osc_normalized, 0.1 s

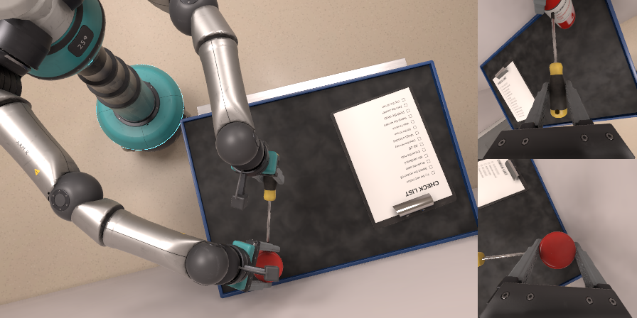R 682 -200 156, 53 13 -84, 29 -95 4, 64. L 587 -40 164, 37 -1 -93, -85 -40 -34, 32. Camera 548 -114 1005, -5 9 -100, 85 52 0

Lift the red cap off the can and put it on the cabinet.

[0.001, 0.002, 0.006, 0.000, 0.000, 0.000, -0.36, 0.000, 0.000, 0.000, 0.000, 0.000, 0.000, 0.99]
